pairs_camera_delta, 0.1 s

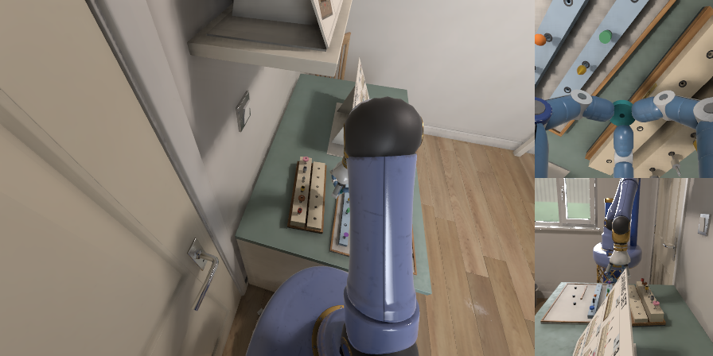R 257 46 808, 0 60 80, -99 -10 8, 18, tips 0 -18 133, 14 8 133, -15 8 133. Base. Camera 783, 0 -60 -80

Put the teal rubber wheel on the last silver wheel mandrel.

position x=-41 y=-28 z=+10 rotation rx=+0.0 ry=+0.9 rz=+1.2 grip=-15 thumb thumb_x=+0 thumb_y=+2 thumb_z=-1 index index_x=-4 index_y=-2 index_z=-2 middle middle_x=+4 middle_y=-2 middle_z=-3
